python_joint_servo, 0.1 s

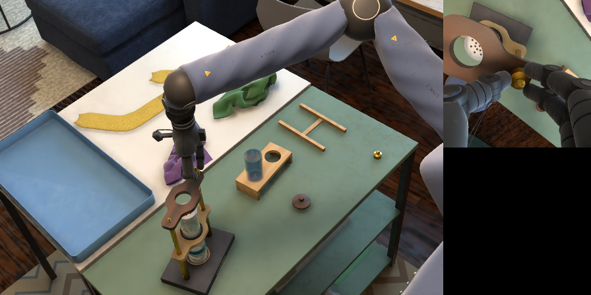R joints 122 -2 -115 82 -68 36 -147, 762 193 344, 1 0 -100, 78 -63 0, 14, tips 0 -19 176, 15 18 178, -15 19 178. Torso joints 678. Camera -234 614 1576, 60 -31 -73, -56 -82 -11
arm.servo_j([2.137, -0.035, -2.010, 1.429, -1.192, 0.625, -2.574])
arm.gripper.move(0.014)
arm.move_thumb(0.000, -0.019, 0.176)
arm.move_index(0.015, 0.018, 0.178)
arm.move_middle(-0.015, 0.019, 0.178)
torso.move(0.678)

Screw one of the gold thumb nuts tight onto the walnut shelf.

arm.servo_j([2.121, -0.037, -1.989, 1.417, -1.229, 0.610, -2.417])
arm.gripper.move(0.000)
arm.move_thumb(0.000, -0.006, 0.172)
arm.move_index(0.015, 0.008, 0.175)
arm.move_middle(-0.015, 0.009, 0.174)
